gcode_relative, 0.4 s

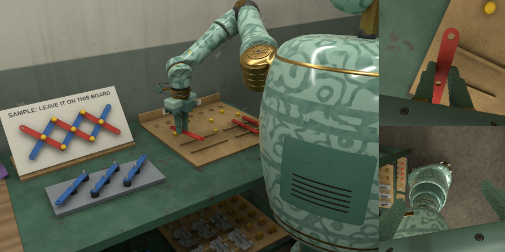R 344 -201 331, 0 0 -100, 0 -100 0, 110. L 100 536 89, 1 -1 -100, 99 -15 1, 19. Base. Camera -804 -140 628, 74 53 -42, 57 -82 -3

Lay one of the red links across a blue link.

T2 G91 G1 X-85.7 Y27.6 Z0.3 A0.2 B-0.2 C8.9 S14.5
